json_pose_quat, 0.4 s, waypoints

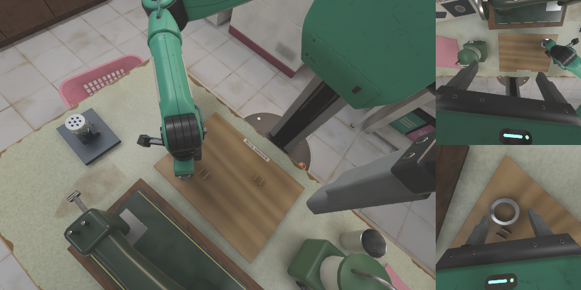R 598 -74 46, 1 0 -100, -55 -84 -1, 72. L 608 187 508, 0 0 -100, 0 -100 0, 110. Camera 692 87 637, -33 -24 -91, -78 61 12
{"right": {"position": [0.598, -0.074, 0.046], "rotation": [0.003, -0.958, 0.287, -0.003], "gripper": 0.072}, "left": {"position": [0.608, 0.187, 0.508], "rotation": [0.000, 1.000, 0.000, -0.001], "gripper": 0.110}}

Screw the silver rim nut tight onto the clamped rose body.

{"right": {"position": [0.604, -0.071, 0.038], "rotation": [0.001, -0.956, 0.292, -0.001]}, "left": {"position": [0.609, 0.186, 0.508], "rotation": [0.000, 1.000, 0.000, 0.000]}}
